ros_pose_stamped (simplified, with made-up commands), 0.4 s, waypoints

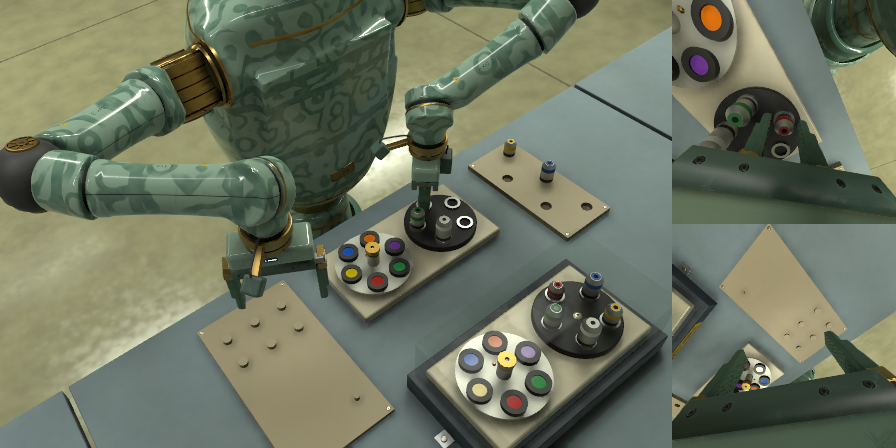R 431 -299 1042, 0 0 -100, -49 -87 0, 108. L 322 70 907, -1 -1 -100, -73 69 0, 36. Camera 936 -494 1764, -58 34 -74, 58 81 -8
right_pose: {position: {x: 0.4312, y: -0.2986, z: 1.0422}, orientation: {x: 0.967, y: -0.256, z: 0.000, w: 0.000}}
right_gripper: {position: 0.1079}
left_pose: {position: {x: 0.3215, y: 0.0701, z: 0.9073}, orientation: {x: 0.395, y: -0.919, z: 0.003, w: 0.006}}
left_gripper: {position: 0.0358}

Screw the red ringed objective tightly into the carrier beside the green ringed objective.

right_pose: {position: {x: 0.4310, y: -0.2986, z: 1.0424}, orientation: {x: 0.967, y: -0.256, z: 0.000, w: 0.000}}
left_pose: {position: {x: 0.3211, y: 0.0694, z: 0.9082}, orientation: {x: 0.568, y: -0.823, z: 0.001, w: 0.004}}
